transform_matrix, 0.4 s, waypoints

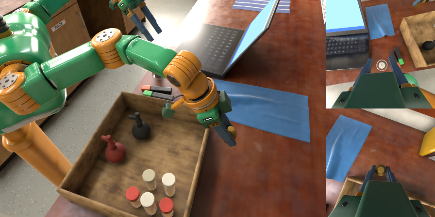R 490 -396 115, 45 -24 -86, -48 -88 0, 31. L 456 18 186, 39 -46 -80, -77 -64 0, 48. Camera 257 -608 549, 20 63 -75, 92 -38 -7
right matrix: 0.757 -0.475 0.449 0.490 -0.411 -0.880 -0.239 -0.396 0.508 -0.003 -0.861 0.115; gripper: 0.031
left matrix: 0.515 -0.766 0.386 0.456 -0.611 -0.643 -0.461 0.018 0.601 0.001 -0.799 0.186; gripper: 0.048

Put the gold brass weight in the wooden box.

right matrix: 0.829 -0.294 0.475 0.403 -0.253 -0.956 -0.150 -0.371 0.499 0.004 -0.867 0.135; gripper: 0.021
left matrix: 0.516 -0.761 0.393 0.455 -0.606 -0.649 -0.461 0.019 0.606 0.000 -0.796 0.186; gripper: 0.047
